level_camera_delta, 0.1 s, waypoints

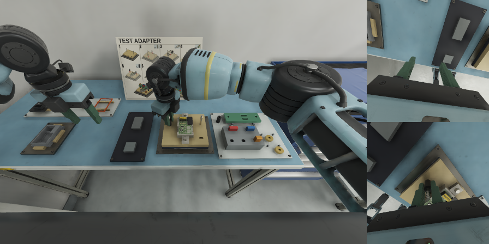R -59 385 331, 0 100 0, 49 0 87, 16. L -315 300 262, 0 100 0, 100 0 1, 62. Base. Head 0 50. Camera 1302, 0 77 64, 100 0 0

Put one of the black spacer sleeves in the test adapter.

R500501500500500501484 L501500501501500499500 B500500500 E500499
